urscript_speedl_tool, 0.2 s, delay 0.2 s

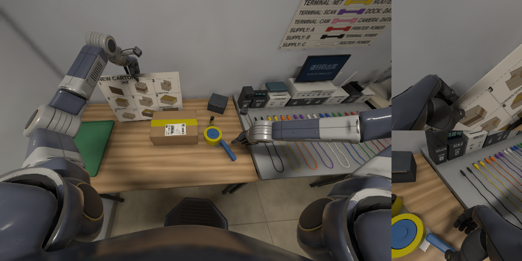R 213 588 332, -47 88 8, 76 36 54, 46, tips 15 16 124, 21 77 125, 4 78 125, -13 78 122, -28 80 110. L -302 412 605, 0 100 0, -1 0 -100, 0, tips 16 -36 124, 21 -48 125, 3 -46 124, -13 -47 121, -27 -49 108. Base. Head 3 56. Camera 1479, 0 83 56, 100 0 0

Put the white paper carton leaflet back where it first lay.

speedl(in_tool([0.000, 0.000, 0.000, 0.00, 0.00, 0.00]), a=5) # right
rq_move(132) # right
set_thumb([0.000, 0.000, 0.000]) # right
set_index([0.000, 0.000, 0.000]) # right
set_middle([0.000, 0.000, 0.000]) # right
set_ring([0.000, 0.000, 0.000]) # right
set_little([0.000, 0.000, 0.000]) # right
speedl(in_tool([0.000, -0.005, 0.000, 0.00, 0.00, 0.00]), a=5) # left
rq_move(255) # left
set_thumb([0.000, 0.000, 0.000]) # left
set_index([0.000, 0.000, 0.000]) # left
set_middle([-0.002, 0.006, -0.009]) # left
set_ring([0.000, 0.000, 0.000]) # left
set_little([0.000, 0.000, 0.000]) # left
set_base([0.000, 0.000, 0.00])
set_head([0.00, 0.00])
